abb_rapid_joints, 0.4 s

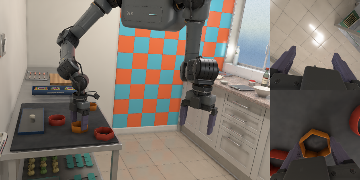R joints 34 27 -74 84 -67 -46 134, 350 -118 39, 0 0 -100, -7 -100 0, 71. L joints -16 -4 29 123 14 -107 -43, 274 421 190, 0 0 -100, 0 -100 0, 94. Torso joints 666. Base. Camera 1080 726 524, -78 -57 -26, -61 79 9
T_ROB_R: MoveAbsJ [33.9,26.9,-73.6,84.5,-66.8,-46.0,134.1], vmax, fine, tool0;
T_ROB_R: g_MoveTo 71.3;
T_ROB_L: MoveAbsJ [-15.9,-4.4,29.4,122.6,13.9,-107.0,-42.7], vmax, fine, tool0;
T_ROB_L: g_MoveTo 94.0;
Set_torso [666.1];
Set_base [0.0,0.0,0.0];

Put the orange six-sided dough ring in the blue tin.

T_ROB_R: MoveAbsJ [34.8,28.0,-71.1,89.9,-74.7,-46.6,140.9], vmax, fine, tool0;
T_ROB_R: g_MoveTo 68.4;
